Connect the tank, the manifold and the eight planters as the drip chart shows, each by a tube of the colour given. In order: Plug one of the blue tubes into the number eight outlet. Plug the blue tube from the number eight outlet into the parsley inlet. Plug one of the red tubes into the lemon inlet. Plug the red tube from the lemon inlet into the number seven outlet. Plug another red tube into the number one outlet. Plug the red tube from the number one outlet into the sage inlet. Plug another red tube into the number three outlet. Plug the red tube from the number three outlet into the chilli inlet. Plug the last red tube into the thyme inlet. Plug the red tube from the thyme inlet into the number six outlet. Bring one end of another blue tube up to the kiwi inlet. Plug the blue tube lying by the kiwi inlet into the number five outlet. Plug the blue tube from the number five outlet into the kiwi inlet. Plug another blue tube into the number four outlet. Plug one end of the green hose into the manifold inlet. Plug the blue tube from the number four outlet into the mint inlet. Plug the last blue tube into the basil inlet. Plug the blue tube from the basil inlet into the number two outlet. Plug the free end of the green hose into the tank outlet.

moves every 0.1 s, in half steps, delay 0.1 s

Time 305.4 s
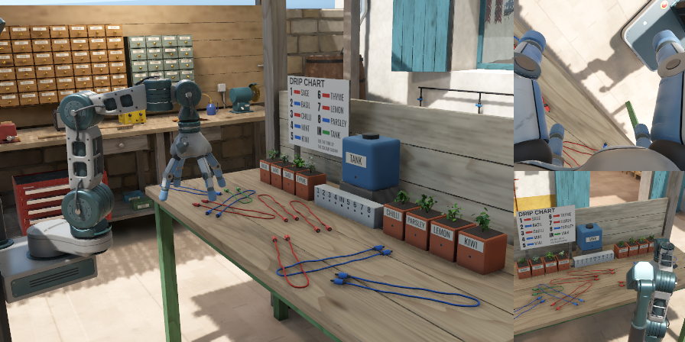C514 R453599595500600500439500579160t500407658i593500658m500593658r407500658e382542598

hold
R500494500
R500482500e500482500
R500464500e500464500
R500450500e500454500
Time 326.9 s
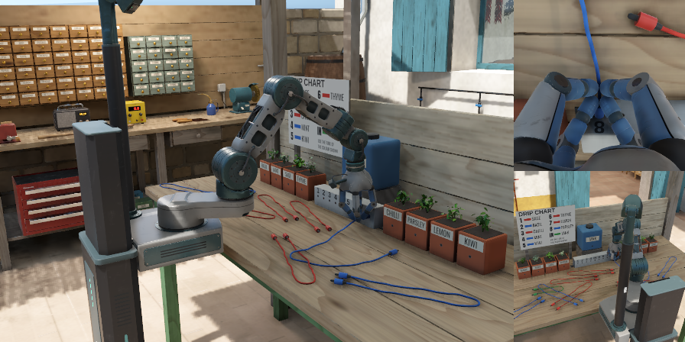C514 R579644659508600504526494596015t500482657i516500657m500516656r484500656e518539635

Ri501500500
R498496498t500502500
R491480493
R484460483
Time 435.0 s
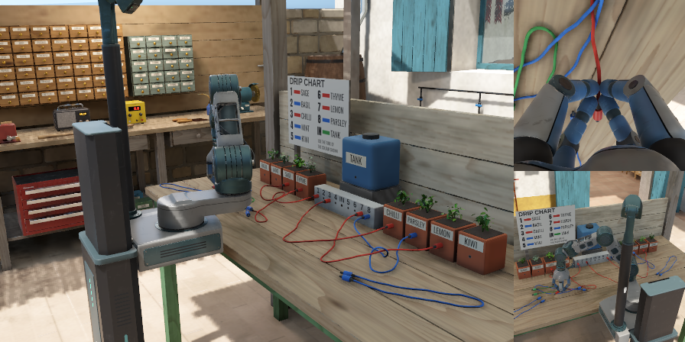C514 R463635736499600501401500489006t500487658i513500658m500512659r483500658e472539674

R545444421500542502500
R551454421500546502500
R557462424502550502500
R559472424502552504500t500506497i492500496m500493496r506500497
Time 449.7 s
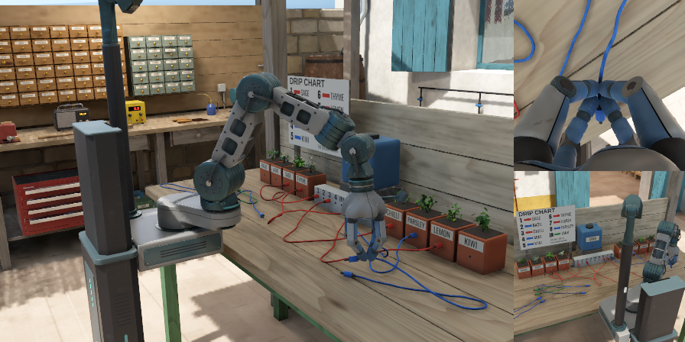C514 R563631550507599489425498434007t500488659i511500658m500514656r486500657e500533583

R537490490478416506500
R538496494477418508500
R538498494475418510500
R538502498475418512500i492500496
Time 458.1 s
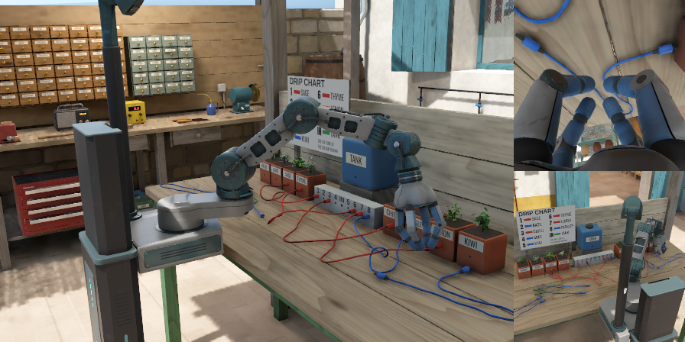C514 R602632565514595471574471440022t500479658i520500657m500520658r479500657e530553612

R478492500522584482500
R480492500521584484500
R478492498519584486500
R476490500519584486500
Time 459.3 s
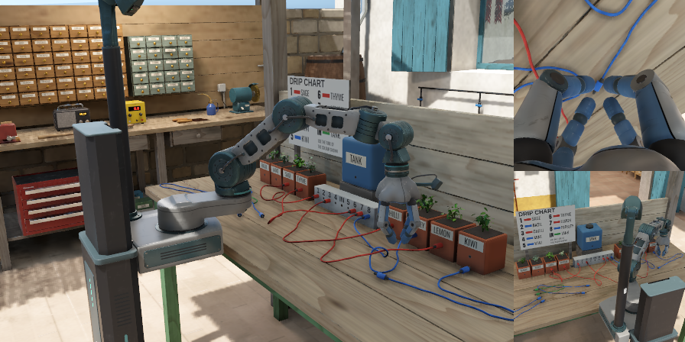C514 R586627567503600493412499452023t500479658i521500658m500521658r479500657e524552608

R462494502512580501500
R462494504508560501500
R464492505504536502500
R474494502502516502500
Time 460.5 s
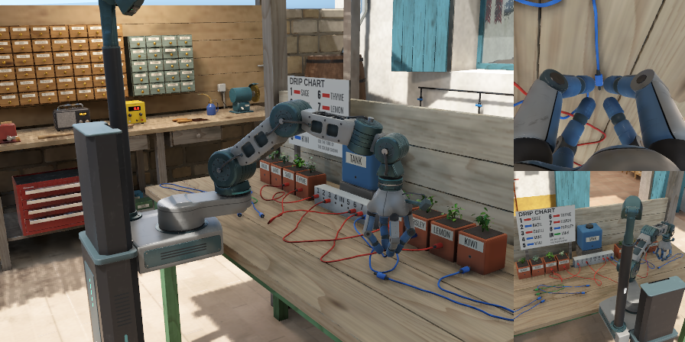C514 R581636564499600500400499498023t500479658i521500657m500521658r479500657e522554604

R515572489500494498500
R510554495
R504540500
R502532502
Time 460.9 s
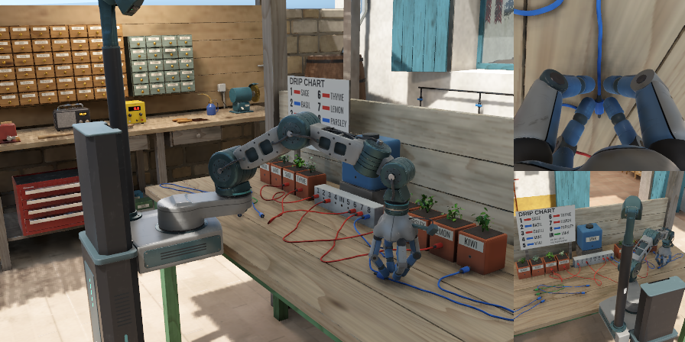C514 R584650562500600500400500494023t500479658i521500657m500521658r479500657e527562600

R500530502
R500518500
Rt500505500i495500500m500495500r505500500
Rr504500500
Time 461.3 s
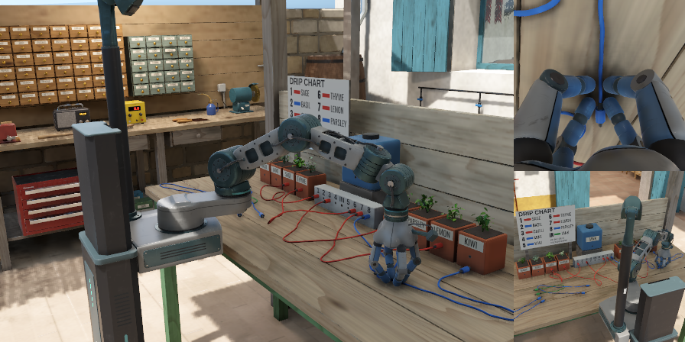C514 R584653562500600500400500494022t500480657i520500657m500521657r479500657e528563600

Rt500505500r504500500
Rt500505500i495500500m500495500r504500500
Rt500505500i495500500r504500500
Rt500505500i495500500m500496500r504500500
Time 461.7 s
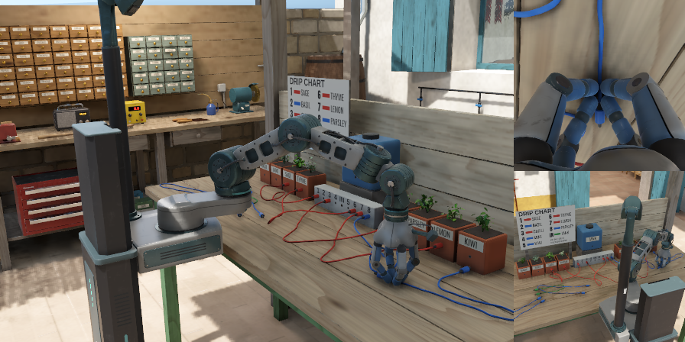C514 R584653562501600500400501494010t500486657i515500657m500515657r484500657e528563600

Rt500505500i495500500m500496500r504500500
Rt500506500i494500500m500495500r505500500
Rt500505500m500494500r506500500
Rt500502499i492500499m500493499r507500499
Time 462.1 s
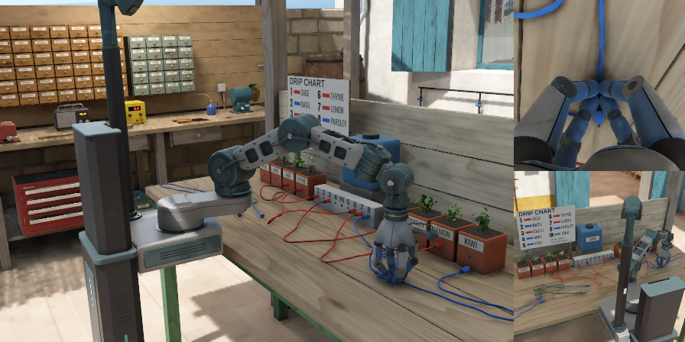C514 R584653562501600499400501494006t500488659i512500659m500513659r487500658e528563600

Ri496500498m500492499r508500499
Rm500491498r509500498
R496516502t500505498i494500497m500494497r506500497
R496506502t500507497i490500496m500491495r509500495
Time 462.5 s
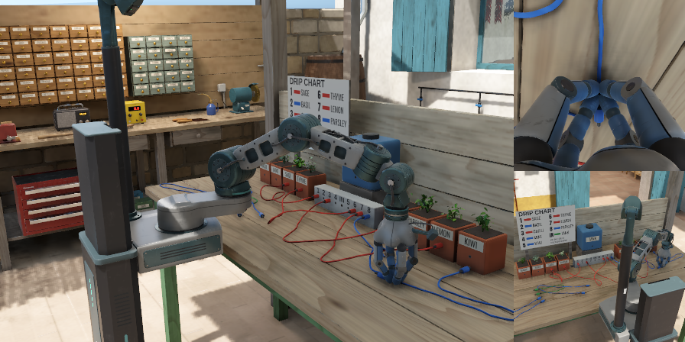C514 R584652561501600500400501494005t500488659i512500659m500512660r488500660e528563600

R496496502i490500496
R496482500
R498468500
R498460498
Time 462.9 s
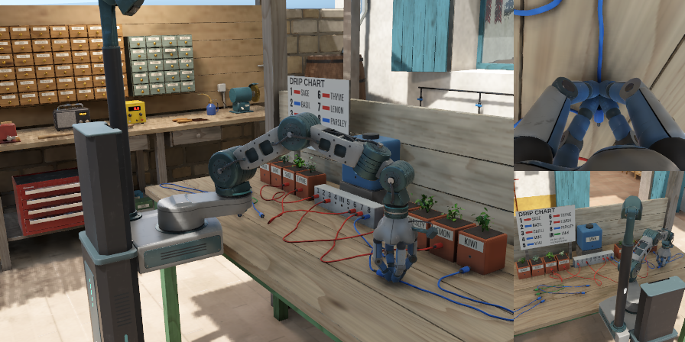C514 R583650562500600500400500494004t500489659i511500659m500512660r488500660e527562600

R498460500
R500474500
hold
hold
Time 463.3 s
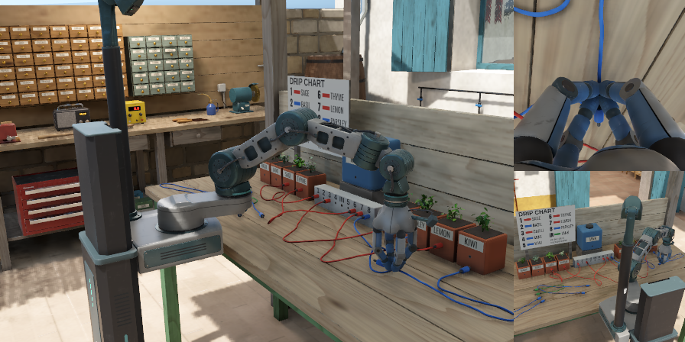C514 R583644562500600500400500494004t500489659i511500659m500512660r488500660e526559601

hold
hold
R481500514
R464498528
R450496541e466472543
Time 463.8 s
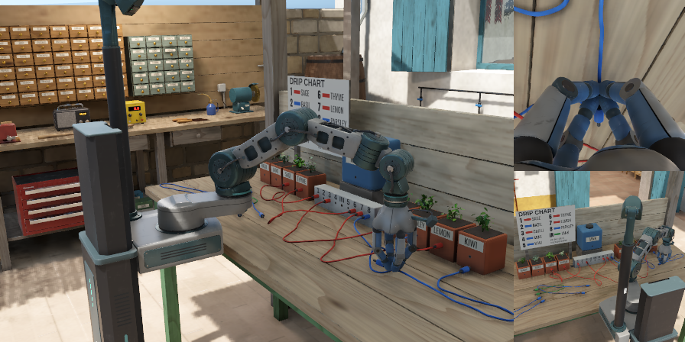C514 R582644562500600500400500494004t500489659i511500659m500512660r488500660e525558602

R442498544500502502500
R440500548500504502500
R441500550
R443500552500504500500
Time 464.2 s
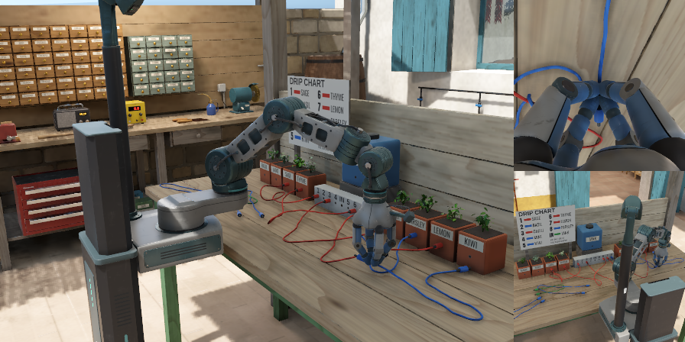C514 R570643572500600500400500495004t500489659i511500659m500512660r488500660e516551611

R443500554500504502500
R443500554500504502500
R445502556500504502500
R447504559500506502500
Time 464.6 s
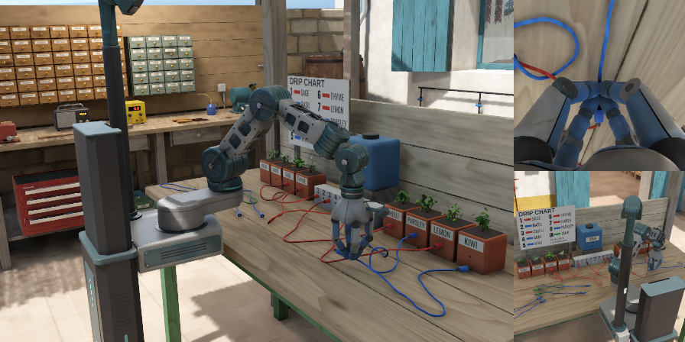C514 R558644583500600500400500498004t500489659i511500659m500512660r488500660e507544621

R448506561
R450506563500504500500
R454508563500504500500
R454508563500504502500
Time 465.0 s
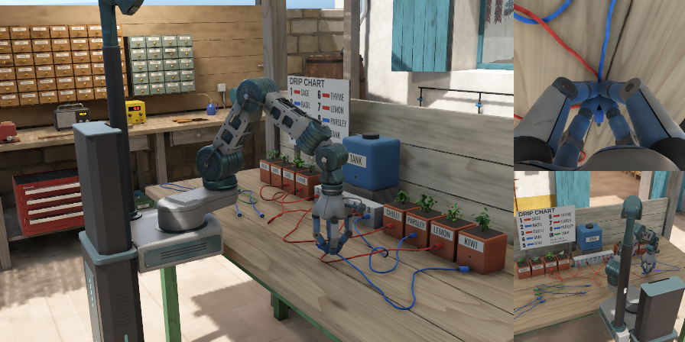C514 R547645596500600500400500501004t500489659i511500659m500512660r488500660e498539630

R454510561500504502500
R458514560
R463518556502502502500
R474522543
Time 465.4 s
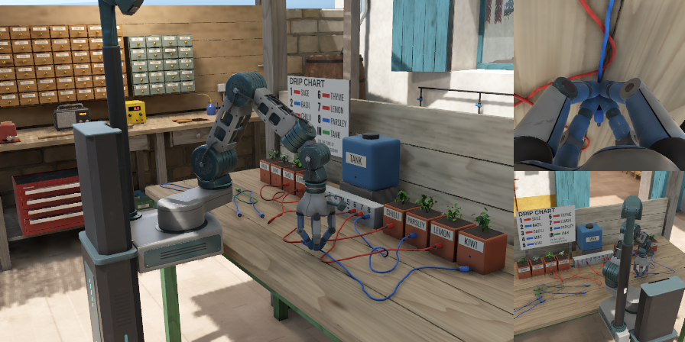C514 R538647607500600499400500504004t500489659i511500659m500512660r488500660e490535638

R484522526500500500500
R493514511t500502498i496500497m500495496r505500496
Rt500495499i504500498m500503498r497500498
R500502500t500491499i509500498m500508498r492500498
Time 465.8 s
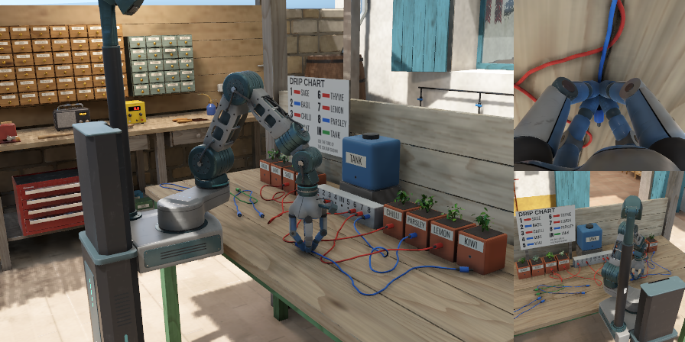C514 R533651615500600500400500504004t500489658i511500659m500512660r488500660e489535641

Rt500491500i510500499m500509499r491500499
Rt500494500m500507499
Rm500503500r497500500
Ri501500500
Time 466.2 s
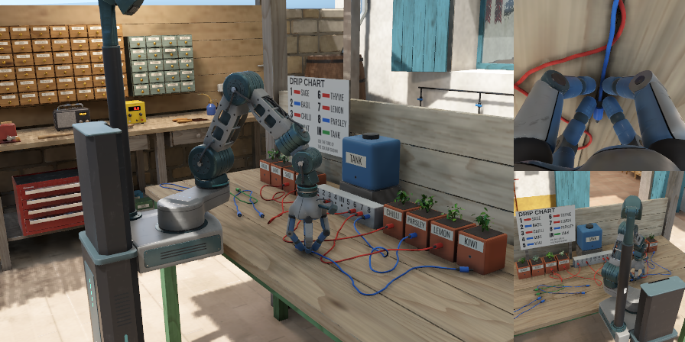C514 R533652615500600500400500504021t500480658i520500658m500520658r480500658e489535641

R500496500
R500476502
R498454502
R491428507
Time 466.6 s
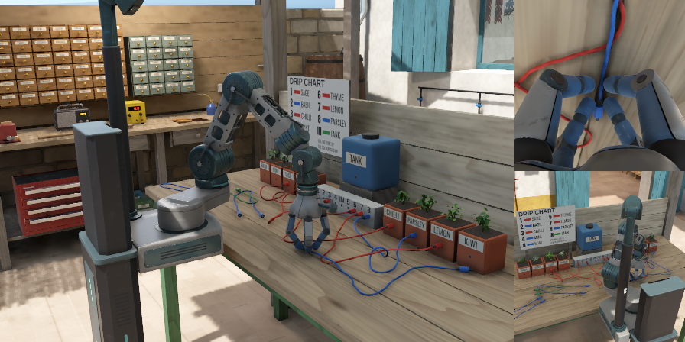C514 R533651615500600500400500504023t500479658i521500658m500521658r479500658e488534641

R485414513
R480416522
R476428526
R480446524
